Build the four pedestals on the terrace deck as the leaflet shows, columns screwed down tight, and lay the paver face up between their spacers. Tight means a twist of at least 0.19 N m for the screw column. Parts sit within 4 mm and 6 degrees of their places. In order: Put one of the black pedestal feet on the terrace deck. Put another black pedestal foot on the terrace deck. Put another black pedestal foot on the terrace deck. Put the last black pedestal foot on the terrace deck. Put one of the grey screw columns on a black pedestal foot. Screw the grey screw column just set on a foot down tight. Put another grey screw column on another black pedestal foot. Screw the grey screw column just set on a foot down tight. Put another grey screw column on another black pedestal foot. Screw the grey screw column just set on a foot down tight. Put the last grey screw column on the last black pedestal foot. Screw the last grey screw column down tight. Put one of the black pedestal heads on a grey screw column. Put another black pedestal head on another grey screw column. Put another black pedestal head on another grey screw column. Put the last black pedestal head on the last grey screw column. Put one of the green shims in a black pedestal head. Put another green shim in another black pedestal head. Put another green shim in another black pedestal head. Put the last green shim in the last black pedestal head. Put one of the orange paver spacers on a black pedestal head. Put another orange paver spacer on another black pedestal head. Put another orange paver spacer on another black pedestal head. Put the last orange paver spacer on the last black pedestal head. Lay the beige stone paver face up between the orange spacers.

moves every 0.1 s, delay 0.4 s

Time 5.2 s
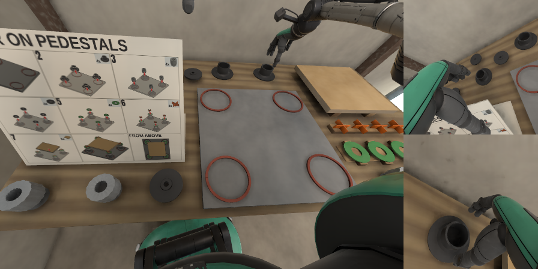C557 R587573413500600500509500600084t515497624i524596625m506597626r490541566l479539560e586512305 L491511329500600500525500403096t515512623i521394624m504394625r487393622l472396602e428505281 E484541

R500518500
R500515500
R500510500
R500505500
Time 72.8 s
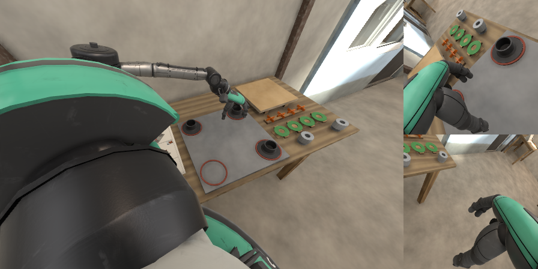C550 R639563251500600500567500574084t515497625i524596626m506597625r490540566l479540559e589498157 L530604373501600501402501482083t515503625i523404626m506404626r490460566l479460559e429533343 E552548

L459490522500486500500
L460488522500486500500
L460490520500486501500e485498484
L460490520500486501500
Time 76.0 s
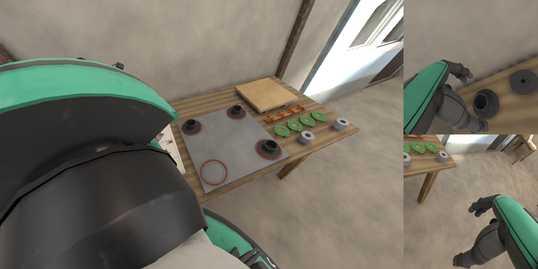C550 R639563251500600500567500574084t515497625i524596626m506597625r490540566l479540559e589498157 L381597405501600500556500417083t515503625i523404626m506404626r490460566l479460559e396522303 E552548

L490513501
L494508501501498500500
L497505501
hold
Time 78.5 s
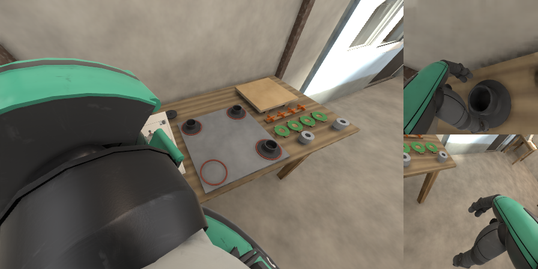C550 R639563251500600500567500574084t515497625i524596626m506597625r490540566l479540559e589498157 L365630407500600500569500428083t515503625i523404626m506404626r490460566l479460559e404537320 E552548

L500510501
L499513502e504515503
L499514502e502527494
L499514500
L500512499
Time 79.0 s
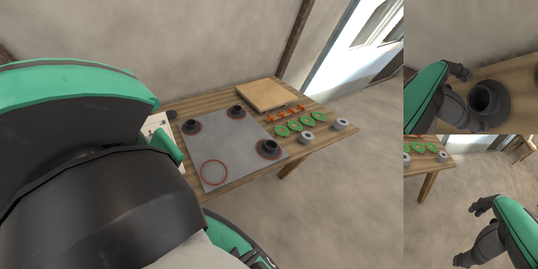C550 R639563251500600500567500574084t515497625i524596626m506597625r490540566l479540559e589498157 L365631407500600500569500428083t515503625i523404626m506404626r490460566l479460559e404537320 E552548

L500508500
hold
hold
L500500500
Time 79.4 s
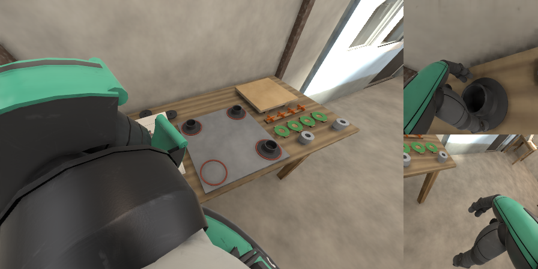C550 R639563252500600500567500574084t515497625i524596626m506597625r490540566l479540559e589498157 L365637407501600500569500428083t515503625i523404626m506404626r490460566l479460559e406547319 E552548

hold
hold
Lt500499500i500501500m500502500
Lt500496500i500504500m500504500
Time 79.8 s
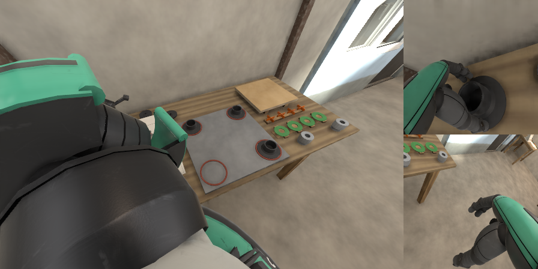C550 R639563251500600500567500574084t515497625i524596626m506597625r490540566l479540559e589498157 L365639407500600500569500428083t515503625i523404626m506404626r490460566l479460559e407551319 E552548

Lm500504500
Lt500497500i500503500m500505500
Lt500497500i500503500m500505500
Lt500497500i500503500m500505500
Lt500497500i500503500m500505500
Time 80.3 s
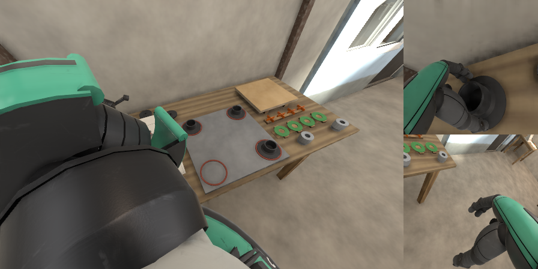C550 R639563251500600500567500574084t515497625i524596626m506597625r490540566l479540559e589498157 L365639407500600500569500428080t515501625i523405626m506406626r490460566l479460559e407551319 E552548

Lt500497500i500503500m500505500
Lt500497500i500503500m500505500
Lt500497500i500504500m500505500
Lt500497500m500505500
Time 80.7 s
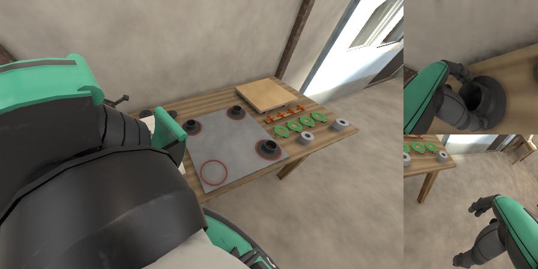C550 R639563251500600500567500574084t515497625i524596626m506597625r490540566l479540559e589498157 L365639407500600500569500428071t515497625i523410626m506412626r490460566l479460559e407551319 E552548

Lt500497500i500504500m500505500
Lt500497500i500504500m500506500
Lt500497500i500504500m500501500
Lt500501500i501504500
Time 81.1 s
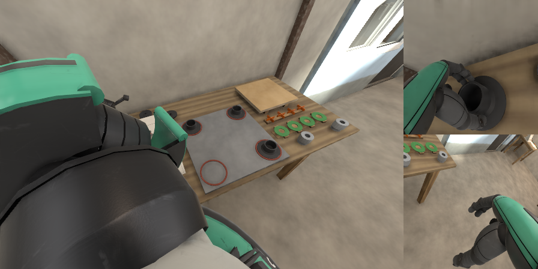C550 R639563251500600500567500574084t515497625i524596626m506597625r490540566l479540559e589498157 L365639407500600500569500428063t515493625i523414626m506418626r490460566l479460559e407551319 E552548

Li501505500
Li500505500
Li500506500
Li500506500
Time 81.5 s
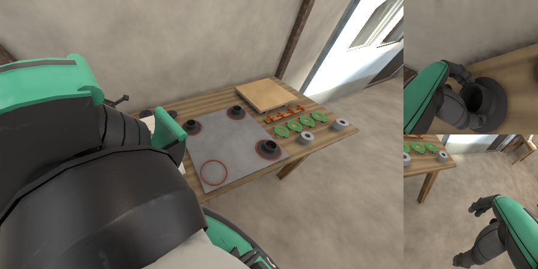C550 R639563251500600500567500574084t515497625i524596626m506597625r490540566l479540559e589498157 L365639407500600500569500428056t515492625i523418626m506422626r490460566l479460559e407551319 E552548

Lt500488499i499506499m500506498r500500499l500500499
L500498500t501474497i499510498m500512497r500500497l500500497e499503497
L500495500t502464493i498515496m500516495
L500489500t503466494r500500497
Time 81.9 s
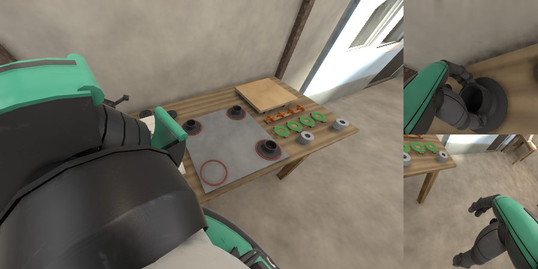C550 R639563251500600500567500574084t515497625i524596626m506597625r490540566l479540559e589498157 L365639407500600500569500428055t515493625i524424626m506421626r490460566l479460559e407551319 E552548

L499484500t503465493i498519496m500518495r500500497l501499498
L498479499l501499498
L498475499r500500497l500499498
L500470500
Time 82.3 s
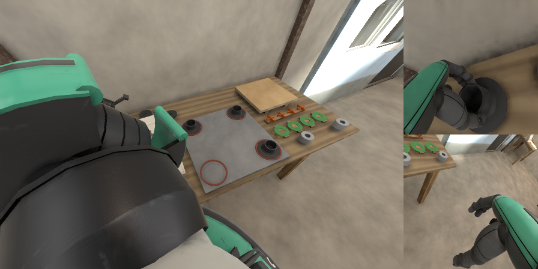C550 R639563251500600500567500574084t515497625i524596626m506597625r490540566l479540559e589498157 L365639407500600500569500428051t515490624i524425626m506423625r490460564l479460557e406551318 E552548

L501465500t503464492m499517495r500499497l500500498
L503461500500501500500
L507459500500502500500r500499498l500499498e491487485
Re500502500 L513462500499504500500
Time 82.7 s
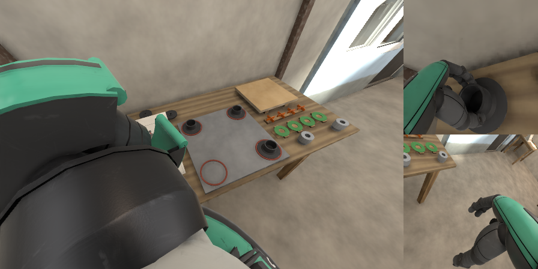C550 R639563251500600500567500574084t515497625i524596626m506597625r490540566l479540559e589498157 L365630407500600500569500428050t515491625i524426626m507424625r490460561l479459555e403546315 E552548

L519466501500507500500e494489488
Re500505499 L526472502500509500500r500499499l500500499
L533473503500511500500e495487491
Re501507499 L539484501499513500500
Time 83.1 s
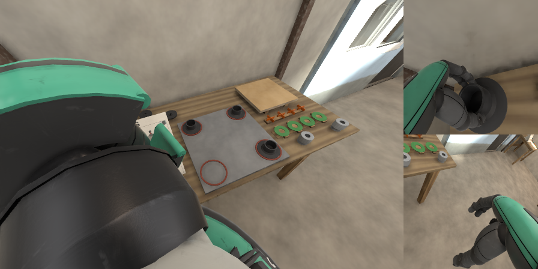C550 R639564252500600500567500574084t515497625i524596626m506597625r490540566l479540559e589498157 L366615407500600500568500427050t515490624i524426626m506424625r490459558l479459553e399540309 E552548

L545484503500515499500t504464493r499499499e498491495
Re500507500 L547490502499516499500
L550486504500517499500
L548485504500516499500e500497501
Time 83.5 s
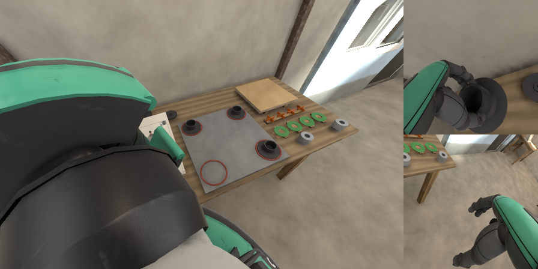C550 R639564251500600500567500574084t515497625i524596626m506597625r490540566l479540559e589498157 L377602408499600500559501419050t515490624i524426626m506424625r490458557l478458551e396536304 E552548

L545487502499516500500
L546487502500516500500
L547488502500516499500
L547489500500516499500
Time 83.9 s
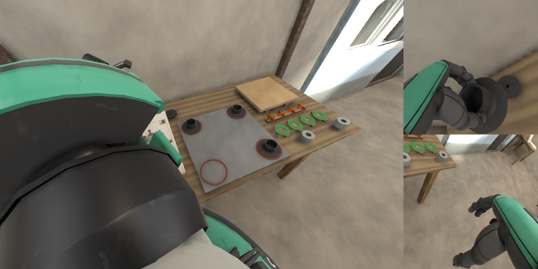C550 R638562251500600500567500574084t515497625i524596626m506597625r490540566l479540559e588498156 L396594409500600501538501408050t516490625i524426626m506424625r490458556l478458551e395531302 E552548

L547490498499516500500e502502507
Re500499500 L547490496500516500500
L546491494500516499500e503500507
L545496490499516500500
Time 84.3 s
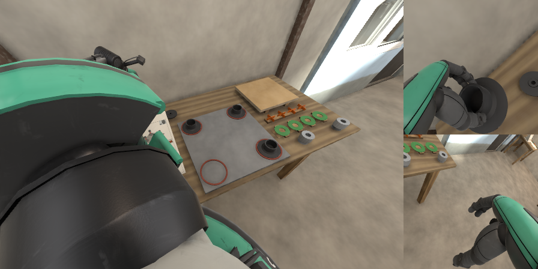C550 R639562251500600500567500574084t515497625i524596626m506597625r490540566l479540559e588498157 L416589410500600501516501401050t516490625i524426626m506424625r489458556l478458551e396530304 E552548

L547493489500517500500
L546496488500516499500
L545499487500516499500
L546500486500516499500
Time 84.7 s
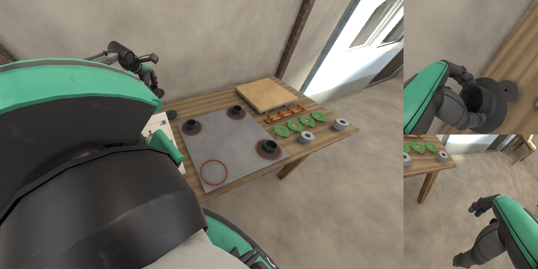C550 R639563251500600500567500574084t515497625i524596626m506597625r490540566l479540559e589498157 L436585408500600500492500400050t516490625i524426626m506424625r489458556l478458551e397531307 E552548

L546499486500516500500e506503513
L546498485500517500500t502464492i497518495r500499500
L546498485500517500500
L545499485499516500500
